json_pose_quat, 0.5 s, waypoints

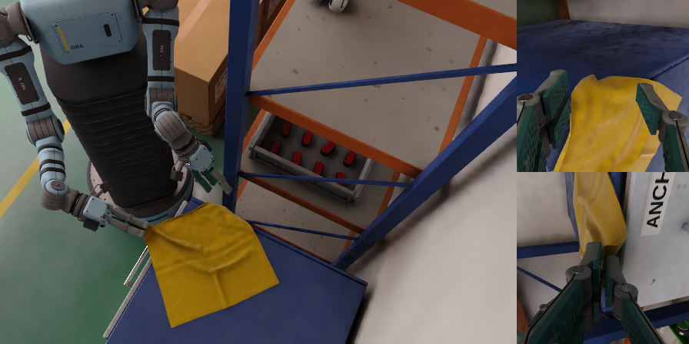R 605 -11 1138, 56 77 -29, -18 -23 -96, 2. L 556 219 1163, 49 38 -79, 62 48 62, 62. Camera 1025 68 2367, -36 21 -91, 33 94 8
{"right": {"position": [0.605, -0.011, 1.138], "rotation": [0.567, -0.763, 0.252, -0.180], "gripper": 0.002}, "left": {"position": [0.556, 0.219, 1.163], "rotation": [0.145, 0.414, 0.849, 0.294], "gripper": 0.062}}

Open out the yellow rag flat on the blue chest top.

{"right": {"rotation": [0.567, -0.764, 0.252, -0.180], "gripper": 0.000}, "left": {"position": [0.555, 0.218, 1.166], "rotation": [0.142, 0.414, 0.850, 0.292]}}
